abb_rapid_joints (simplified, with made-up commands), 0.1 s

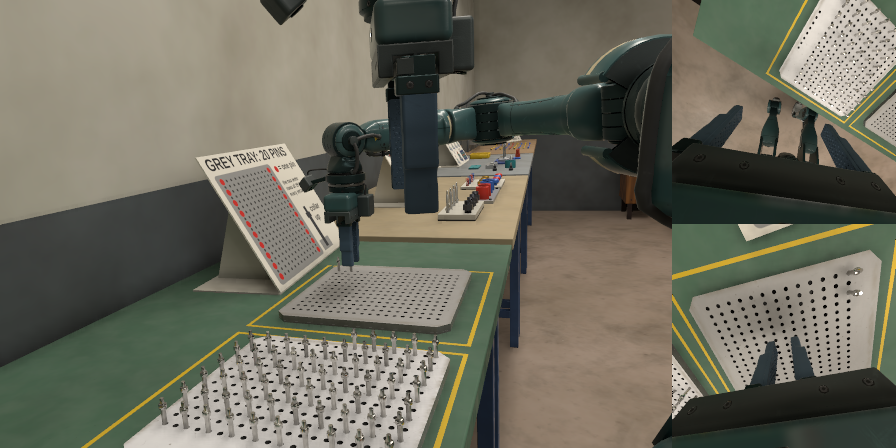R joints 86 69 -89 94 -92 87 -136, 459 -403 74, 0 -1 -100, -32 -95 0, 20. L joints 112 37 -84 106 -68 103 -108, 397 126 268, 0 0 -100, 0 -100 0, 110. Torso joints 380. Base. Camera 436 520 319, 5 -98 -19, -100 -4 -7
T_ROB_R: MoveAbsJ [85.6,69.2,-88.6,94.4,-92.1,87.3,-136.1], v10, fine, tool0;
T_ROB_R: g_MoveTo 20.4;
T_ROB_L: MoveAbsJ [111.7,36.6,-84.4,105.7,-67.8,102.6,-107.5], v10, fine, tool0;
T_ROB_L: g_MoveTo 110.0;
Set_torso [380.5];
Set_base [0.0,0.0,0.0];

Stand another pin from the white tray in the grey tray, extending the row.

T_ROB_R: MoveAbsJ [84.9,64.9,-88.0,99.0,-92.6,87.7,-127.3], v400, fine, tool0;
